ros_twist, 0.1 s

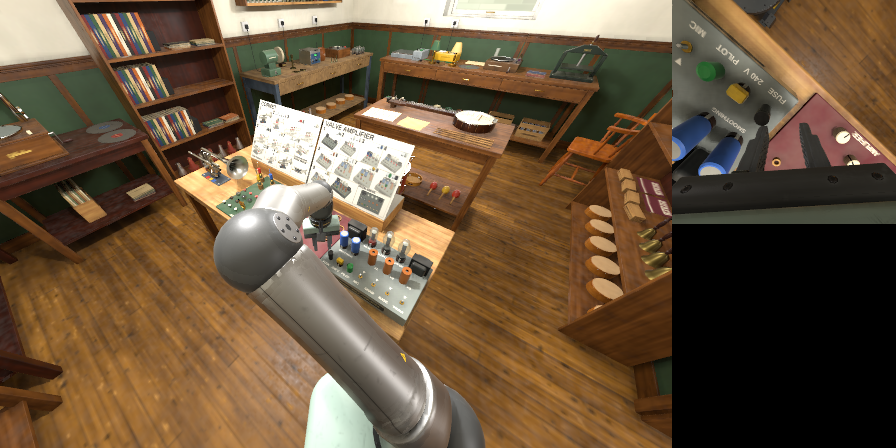R 490 241 115, 0 0 -100, -24 97 0, 35. Head 5 46. Camera 13 156 718, 70 6 -72, 8 -100 0

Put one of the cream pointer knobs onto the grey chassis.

twist: {linear: {x: 0.055, y: 0.180, z: -0.035}, angular: {x: 0.00, y: 0.01, z: 0.31}}
gripper: {position: 0.035}
head: {pan: 0.00, tilt: 0.00}
